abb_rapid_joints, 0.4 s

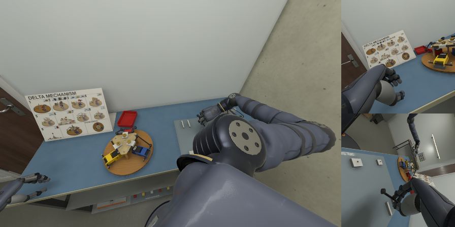R joints 109 137 -121 94 126 -71 -130, 196 -567 111, 45 -7 -89, 35 93 10, 1, tips 15 38 124, 24 54 126, 6 54 125, -9 40 59, -20 38 54. L joints 36 31 -32 73 91 -55 -39, 612 143 101, -1 -47 -88, -68 65 -34, 20, tips 15 -30 124, 21 -64 126, 4 -64 125, -12 -65 122, -27 -67 110. Torso joints 803. Base. Head -55 46. Camera 96 -67 666, 40 -57 -72, -82 -57 0
T_ROB_R: MoveAbsJ [109.2,136.8,-120.6,94.4,126.2,-71.1,-130.2], vmax, fine, tool0;
T_ROB_R: g_MoveTo 1.5;
T_ROB_R: Set_thumb [15.3,37.8,124.1];
T_ROB_R: Set_index [24.1,54.2,125.7];
T_ROB_R: Set_middle [6.3,54.4,125.4];
T_ROB_R: Set_ring [-9.2,39.9,58.9];
T_ROB_R: Set_little [-20.2,38.0,54.1];
T_ROB_L: MoveAbsJ [35.7,31.0,-31.7,72.9,90.8,-55.2,-39.2], vmax, fine, tool0;
T_ROB_L: g_MoveTo 19.8;
T_ROB_L: Set_thumb [15.1,-29.6,124.4];
T_ROB_L: Set_index [21.0,-64.4,125.6];
T_ROB_L: Set_middle [4.1,-64.4,125.0];
T_ROB_L: Set_ring [-12.5,-64.7,121.7];
T_ROB_L: Set_little [-27.5,-66.8,109.6];
Set_torso [803.3];
Set_base [0.0,0.0,0.0];
Set_head [-55.5,45.7];

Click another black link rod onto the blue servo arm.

T_ROB_R: MoveAbsJ [106.6,131.0,-124.3,109.1,122.7,-64.6,-121.5], vmax, fine, tool0;
T_ROB_R: g_MoveTo 0.0;
T_ROB_R: Set_thumb [16.2,47.3,121.1];
T_ROB_R: Set_index [22.9,49.8,123.9];
T_ROB_R: Set_middle [5.8,50.1,123.4];
T_ROB_R: Set_ring [-9.4,40.1,59.5];
T_ROB_R: Set_little [-19.6,37.8,54.2];
T_ROB_L: MoveAbsJ [35.7,31.0,-31.7,73.0,90.8,-55.3,-39.1], vmax, fine, tool0;
T_ROB_L: g_MoveTo 19.4;
T_ROB_L: Set_thumb [15.1,-29.7,124.4];
T_ROB_L: Set_index [20.9,-64.1,125.6];
T_ROB_L: Set_middle [4.1,-64.0,125.2];
T_ROB_L: Set_ring [-12.5,-65.3,121.7];
T_ROB_L: Set_little [-27.4,-67.5,109.5];
Set_torso [802.3];
